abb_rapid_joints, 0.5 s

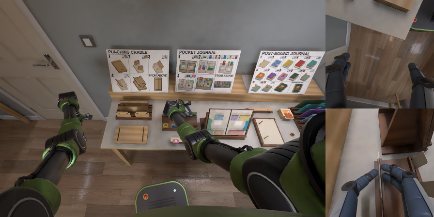R joints -10 23 43 116 53 41, 593 -303 885, -14 -67 -73, -98 20 0, 6, tips 0 -12 146, 12 11 147, -12 12 146. L joints 18 37 40 -13 -116 -19, 568 399 944, 0 0 -100, -100 0 0, 126, tips 0 75 145, 12 -74 147, -12 -74 147. Torso joints 813. Base. Camera 103 -11 1804, 52 -10 -85, -18 -98 0
T_ROB_R: MoveAbsJ [-9.7,23.0,43.0,115.5,52.8,40.7], vmax, fine, tool0;
T_ROB_R: g_MoveTo 6.3;
T_ROB_R: Set_thumb [0.0,-11.9,145.6];
T_ROB_R: Set_index [11.5,11.2,146.6];
T_ROB_R: Set_middle [-11.5,12.0,146.4];
T_ROB_L: MoveAbsJ [17.7,37.3,40.4,-12.6,-115.7,-19.3], vmax, fine, tool0;
T_ROB_L: g_MoveTo 126.1;
T_ROB_L: Set_thumb [0.0,75.2,145.4];
T_ROB_L: Set_index [11.5,-74.1,146.5];
T_ROB_L: Set_middle [-11.5,-74.1,146.5];
Set_torso [812.6];
Set_base [0.0,0.0,0.0];

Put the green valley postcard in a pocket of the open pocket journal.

T_ROB_R: g_MoveTo 0.0;
T_ROB_R: Set_thumb [0.0,-6.0,145.0];
T_ROB_R: Set_index [11.5,7.0,146.0];
T_ROB_R: Set_middle [-11.5,7.5,146.6];
Set_base [0.2,0.0,0.0];
